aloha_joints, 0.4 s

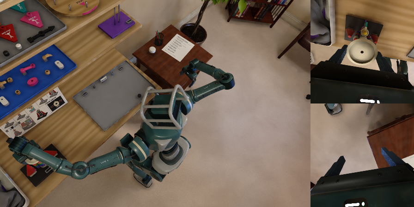R joints 43 137 -68 126 111 -61 90, 169 -518 74, 0 0 -100, 98 -17 0, 110. L joints 131 68 -110 50 -90 113 -20, 407 623 255, 0 0 -100, 1 -100 0, 84. Torso joints 224. Base. Camera -148 539 1553, 21 -43 -88, -74 -66 15
[2.294, 1.183, -1.926, 0.881, -1.577, 1.980, -0.346, 0.76, 0.758, 2.391, -1.189, 2.198, 1.932, -1.071, 1.574, 1.00, 0.224, 0.000, 0.000, 0.000]

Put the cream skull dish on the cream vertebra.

[2.274, 1.159, -1.925, 0.845, -1.570, 1.967, -0.357, 0.68, 0.758, 2.391, -1.189, 2.199, 1.932, -1.071, 1.574, 1.00, 0.224, 0.000, 0.000, 0.000]
